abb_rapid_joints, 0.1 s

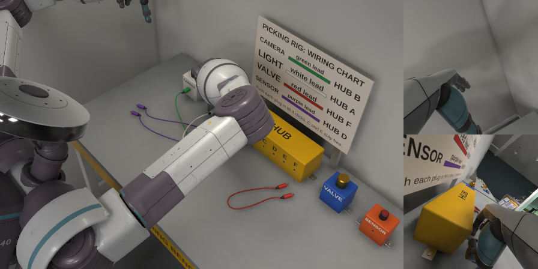R joints 139 6 -124 83 -82 107 -17, 753 -44 39, 0 -19 -98, -10 -98 19, 0, tips 23 44 133, 28 70 136, 9 56 78. L joints 148 58 -104 91 69 -115 112, 756 516 277, 1 0 -100, 0 -100 0, 119, tips 22 14 152, 30 -130 154, 6 -130 154. Torso joints 360. Base. Camera -36 -740 1209, 45 50 -74, 75 -66 0
T_ROB_R: MoveAbsJ [138.8,6.3,-124.0,82.7,-82.1,107.5,-16.9], vmax, fine, tool0;
T_ROB_R: g_MoveTo 0.0;
T_ROB_R: Set_thumb [23.2,44.1,132.6];
T_ROB_R: Set_index [28.3,69.8,135.7];
T_ROB_R: Set_middle [8.8,56.1,78.3];
T_ROB_L: MoveAbsJ [148.1,58.2,-104.0,90.6,68.8,-114.6,111.6], vmax, fine, tool0;
T_ROB_L: g_MoveTo 119.0;
T_ROB_L: Set_thumb [21.5,13.6,151.9];
T_ROB_L: Set_index [29.9,-129.7,153.6];
T_ROB_L: Set_middle [5.8,-130.2,154.5];
Set_torso [360.4];
Set_base [0.0,0.0,0.0];

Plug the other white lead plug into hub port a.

T_ROB_R: MoveAbsJ [138.6,6.1,-124.0,82.0,-82.3,107.5,-17.5], vmax, fine, tool0;
T_ROB_R: Set_thumb [26.8,60.6,124.3];
T_ROB_R: Set_index [30.5,52.7,125.2];
T_ROB_R: Set_middle [8.8,56.1,78.2];
T_ROB_L: MoveAbsJ [148.1,58.1,-104.0,90.4,68.8,-114.5,111.6], vmax, fine, tool0;
T_ROB_L: Set_index [29.9,-129.6,153.6];
T_ROB_L: Set_middle [5.8,-130.1,154.5];
Set_base [-0.1,0.0,0.0];
